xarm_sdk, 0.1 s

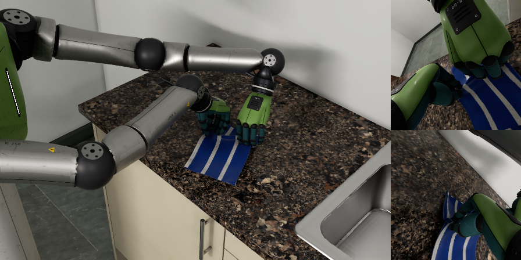R 541 291 969, 1 0 -100, 46 89 1, 0, tips 13 35 125, 17 49 125, 5 50 126, -13 48 122, -28 49 109. L 645 265 969, 0 0 -100, 27 96 0, 0, tips 17 -40 124, 24 -53 126, 4 -47 125, -12 -47 122, -28 -49 110. Camera 697 -710 1779, -15 76 -63, 98 20 1
right.set_servo_cartesian([540.7, 290.8, 969.1, 179.6, 0.5, 152.9])
right.set_gripper_position(2)
right.move_thumb(13.1, 34.8, 125.5)
right.move_index(17.1, 49.5, 125.0)
right.move_middle(5.2, 50.5, 126.5)
right.move_ring(-12.9, 47.5, 122.3)
right.move_little(-27.6, 48.9, 109.3)
left.set_servo_cartesian([645.4, 265.4, 968.8, -179.9, 0.1, 164.6])
left.set_gripper_position(0)
left.move_thumb(17.0, -40.0, 124.4)
left.move_index(24.0, -52.7, 126.5)
left.move_middle(3.7, -47.3, 124.5)
left.move_ring(-12.1, -47.1, 121.9)
left.move_little(-28.0, -49.4, 109.7)

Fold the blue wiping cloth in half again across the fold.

right.set_servo_cartesian([533.7, 290.5, 1008.1, 179.6, 0.5, 156.4])
right.set_gripper_position(0)
right.move_thumb(17.1, 58.8, 116.4)
right.move_index(20.1, 37.5, 120.0)
right.move_middle(4.9, 42.9, 122.6)
right.move_ring(-12.8, 46.9, 122.0)
right.move_little(-27.5, 48.4, 109.2)
left.set_servo_cartesian([640.1, 271.5, 1007.8, -179.9, 0.1, 168.1])
left.set_gripper_position(1)
left.move_thumb(17.0, -60.0, 116.4)
left.move_index(20.0, -37.7, 120.5)
left.move_middle(4.7, -43.3, 122.6)
left.move_ring(-12.1, -47.5, 121.8)
left.move_little(-27.9, -50.2, 109.6)
